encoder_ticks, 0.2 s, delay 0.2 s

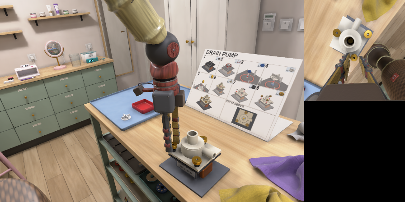R joints 3 8 36 100 0 35 54, 528 -21 103, 1 0 -100, -84 -54 -1, 32. Torso joints 255. Camera 209 -385 466, 54 73 -42, 77 -63 -11
2077,2136,2454,3190,2051,2452,2665,32,255

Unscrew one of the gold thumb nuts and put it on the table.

2075,2138,2453,3188,2046,2455,2746,10,255
